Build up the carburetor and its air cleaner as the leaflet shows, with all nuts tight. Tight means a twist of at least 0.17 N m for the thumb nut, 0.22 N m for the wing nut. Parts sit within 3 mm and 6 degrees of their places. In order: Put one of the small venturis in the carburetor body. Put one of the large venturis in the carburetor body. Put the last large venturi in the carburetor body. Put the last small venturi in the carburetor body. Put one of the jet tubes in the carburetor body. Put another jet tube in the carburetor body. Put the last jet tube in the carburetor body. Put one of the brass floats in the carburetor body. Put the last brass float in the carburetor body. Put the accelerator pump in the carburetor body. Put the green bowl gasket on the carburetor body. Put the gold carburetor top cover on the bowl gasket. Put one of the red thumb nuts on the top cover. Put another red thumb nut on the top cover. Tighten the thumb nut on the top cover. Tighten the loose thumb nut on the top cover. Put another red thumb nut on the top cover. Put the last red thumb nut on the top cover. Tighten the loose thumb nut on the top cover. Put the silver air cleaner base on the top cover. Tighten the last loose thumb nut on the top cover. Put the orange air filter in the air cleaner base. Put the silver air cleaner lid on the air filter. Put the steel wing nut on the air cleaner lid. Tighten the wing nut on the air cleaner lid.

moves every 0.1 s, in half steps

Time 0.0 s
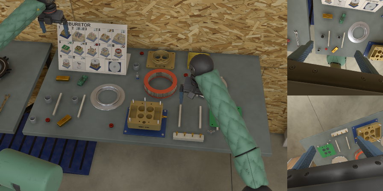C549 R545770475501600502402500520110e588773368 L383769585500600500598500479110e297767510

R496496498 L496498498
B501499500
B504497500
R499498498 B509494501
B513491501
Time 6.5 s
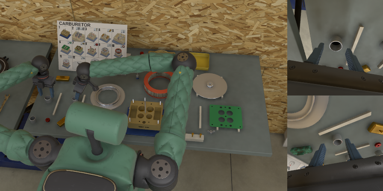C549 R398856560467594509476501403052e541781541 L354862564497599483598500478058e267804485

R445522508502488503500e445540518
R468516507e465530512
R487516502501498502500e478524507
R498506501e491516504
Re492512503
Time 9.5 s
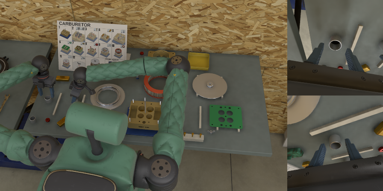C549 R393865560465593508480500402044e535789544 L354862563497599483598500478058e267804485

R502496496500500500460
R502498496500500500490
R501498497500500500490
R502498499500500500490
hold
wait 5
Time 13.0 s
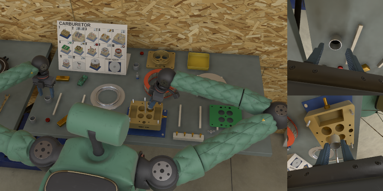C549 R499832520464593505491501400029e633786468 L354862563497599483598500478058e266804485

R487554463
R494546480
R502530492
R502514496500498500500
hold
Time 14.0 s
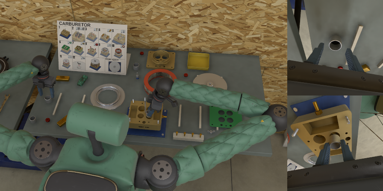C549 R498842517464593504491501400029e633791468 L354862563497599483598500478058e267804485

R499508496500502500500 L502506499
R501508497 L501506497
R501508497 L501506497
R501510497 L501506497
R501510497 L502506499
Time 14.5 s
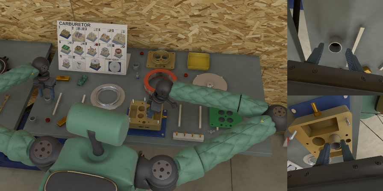C549 R498844516464593504491501400029e633792469 L354865563497599483598500478058e267805485

R501512497 L502506499
R501508497 L501506497
R501508497 L501506497
R501508497 L501502497
R498508497
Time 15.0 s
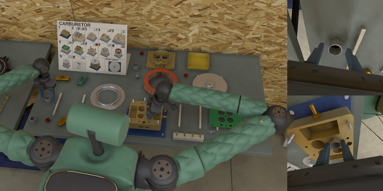C549 R498847516464593504491501400029e633793469 L354867563497599483598500478058e267805485

R499508496
R499506496
hold
hold
R499498496500498500515 L501496497500500500460
R499498496498498501508 L501496497500500500460
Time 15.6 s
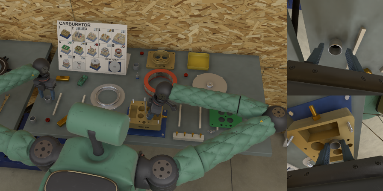C549 R498849516464593504491501400029e633794469 L354867563497598483598500478058e267805485

R499498496498500501500 L501496497500500500460
hold
L502496499501500502463
hold
hold
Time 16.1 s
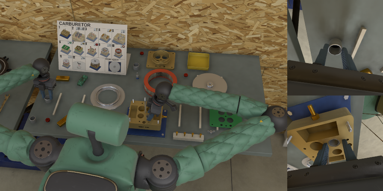C549 R498849516464593504491500400037e633794469 L354867563496599483598500478035e267805485

R502498499
hold
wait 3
R502488499e498494504 L505478497500498500500
R502480503e498490504 L514460495
R508478519e496488505 L535440491500496500500
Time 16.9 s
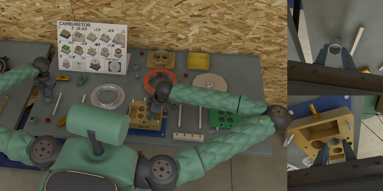C549 R498848517464593504491500400037e633793469 L354864563496599483598500479035e267804485

R511482538500504500500 L558432485500494500500
R511482570500506500500 L584432477500492500500
R509482595501510502500 L602444470500490500500e534468569
R504484613500510500500 L615458466500490500500e541466579
R500486618502512499500 L619470466499492498500e546462582
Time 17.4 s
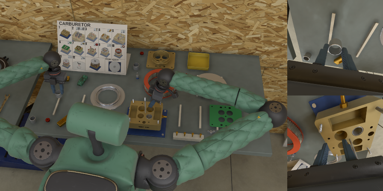C549 R500843533464593505485500401037e630791476 L373850558497599484599501486035e273798498

R486490625502512499500e452492576 L624472458499492498500
R472496623503512501521e444492581 L620472453499490498500
R459500619503512501500 L618472450500490500500
R455504612502512499500 L612478451499490498500
R453510613502512499500e428508587 L616480446501490497500e574466585
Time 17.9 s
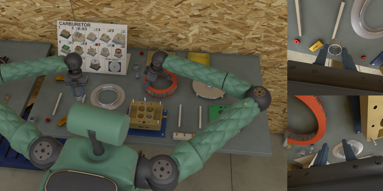C549 R494842565465593509476500403037e616790496 L404843547498599483600501494035e288788519

R457516618503514501500e426510584 L617482448501490497500e584462586
R462520619503514501500e426514576 L620484456500492500500e595460591
R465524620503512501500e423518576 L624488465500492500500e607464592
R468524618503512501500e423522571 L625490474499490498500e614468587
R472524616503514501500e424524566 L626490480501490497500e618474582
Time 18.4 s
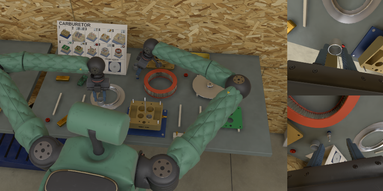C549 R483848597466593513465500406058e598792514 L434840536499599483600501502035e313777541

R476526608503512501500e425526560 L629496483501490497500e627482578
R479530601502510499500e424530556 L635500486500490500500e636484577
R484532581502510499500e435532546 L633500490499490498500e637484564
R487530559503508501500e449530535 L627498492501492497500e627488552
R493526533e465528523 L614498491502492499500e614494544
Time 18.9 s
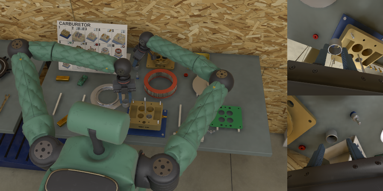C549 R478857624468593516456500410058e583797526 L471840532501598483599501511035e347770557

R498522511e480524513 L597502490502492499500e600500534
R498514501502502499500 L577504492e577504525
L553510493501496497500
L529514497
R499496498 L509516499
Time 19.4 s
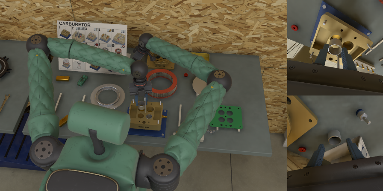C549 R477860626468593517455501411058e581798527 L489842530503599483599500516035e365770562

L500508500
L499502498
hold
hold
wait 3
R496498498 L497498499
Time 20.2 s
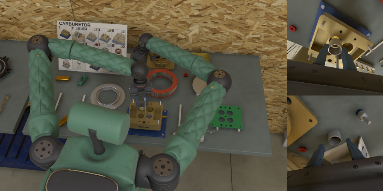C549 R477860626468593517455501411058e581798527 L489844530503599483599500516035e365771563

hold
hold
R501496497
hold
R501498497
R500500500 L499502498
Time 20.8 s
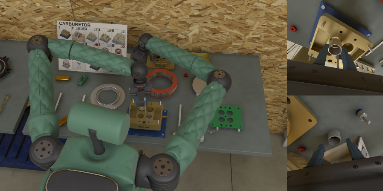C549 R477861626468593517455501411058e581798527 L488844531503599483599500516035e365771563

R500504500 L497506499
R499506498 L497510499
R501506497 L499508498
R501506497 L501508497
R500506500 L499510498
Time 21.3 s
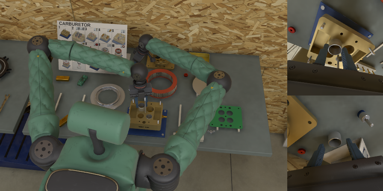C549 R477863626468593517455501411058e581799527 L488847531503599483599500516035e365772563

R499506498 L500510500
R499506498 L500510500
R501506497 L501510497
R501506497 L501510497
L501508497
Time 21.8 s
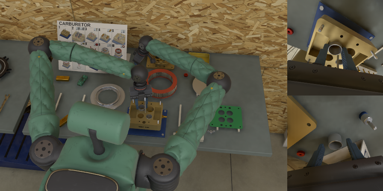C549 R477865626468593517455501411058e581801527 L488850531503599483599500516035e365774564

R499498498 L499506498
hold
hold
R501496497500500500460 L501496497501500502514
R501496497500500500460 L501496497501500502508e504502502
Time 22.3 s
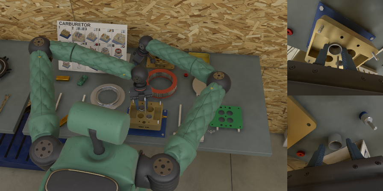C549 R477865627468593517455501411046e581801527 L488851531502599483599500516037e366775564

R501496497500500500460 Le501502502
R499496498500500500464
hold
L499498498
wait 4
R501480494 L499488498
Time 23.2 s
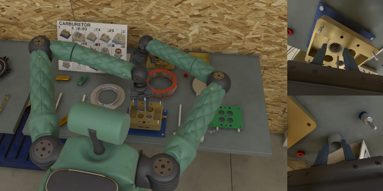C549 R477865627468593517455501411035e581801528 L488851531502599483599500516043e366774564

R503462486 L496478498
R508436466e515478490 L482478498
R514420442e534462475 L460484498
R520412422e546458464 L432488500500496500500
R521418406498496501500e553468460 L408488499500490500500e401510471
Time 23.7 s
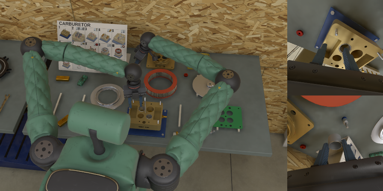C549 R481848613468593518455502411035e589792521 L478847531503599484598500518043e357772561

R523432395498484501500e556482455 L387484501500480500500e373508458
R523450388498472501500e556496455 L379480502500472500500e364508445
R529468375497462499500e562508449 L368484504500470500500e354516430
R532476368497458499500e562512446 L369486506500470500500e354520420
R530486369498456501500e556516448 L377486503498470501500e369526417
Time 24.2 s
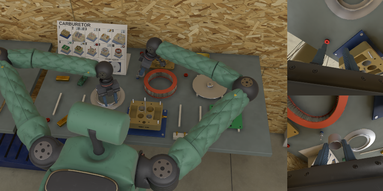C549 R487838586465593509478501402035e606788506 L449844533507599485592499539043e320774545

R525494370498456501500e551520451 L381486503499468503509e379530413
R526500367499456498500e550522449 L380488504499468503500e381538406
R527502368499458498500e547520449 L381492506498470501500e389540399
R530504366497456499500e547520444 L378500505500470500500e392548390
R532502368498458501500e544520444 L376510502501468502500e399554382
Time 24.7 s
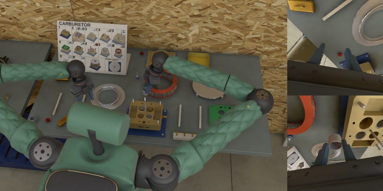C549 R495838549464593494519501402035e620791491 L415842534512598487576499565052e288784518

R530502383498462501500e539520450 L378520495499468503500
R528506402497468499500e531520460 L378526491499468503500
R521508428497476499500e518516473 L378530488501470502500
R513508448498482501500e512514482 L376530484501470502500
R505510472500490500500e506512494 L375526483498470501500
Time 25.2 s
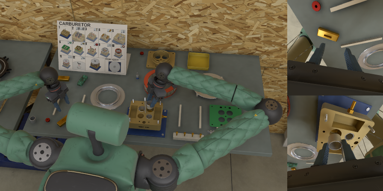C549 R500840529466593486541501409035e628794480 L383849532515598491555499583052e265801482

R504514488e500506500 L371524483499468503500
R502512496e498506504 L374528481499468503500
L384526482501470502500
L392524483501472502500
L402522487501476502500
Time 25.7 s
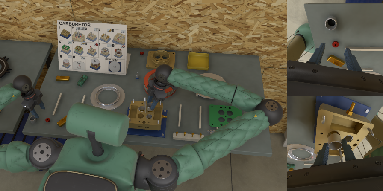C549 R500842528467593486541501409035e628795479 L354856529517598495533499595052e258820442

L424518491499482503500
L446514495498486501500e501518456
L470514498500490500500
L487516499
L498510497
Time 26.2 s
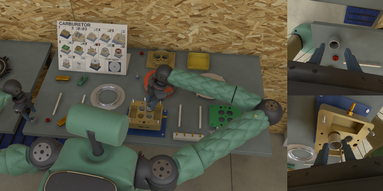C549 R500842528467593486541501409035e628795479 L342861528518598496521500598052e258825429

hold
L502496499501500502500
hold
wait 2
R503498498 L503496498
hold
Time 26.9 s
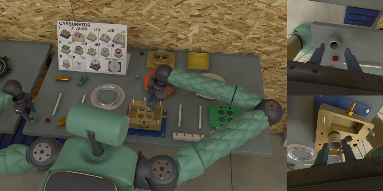C549 R500842528467593486542501409035e628795479 L342862528517599497521500598052e258824429

R503498498 L503496498
R503498498
hold
hold
R501500497 L501498497
R499502498 L501502497
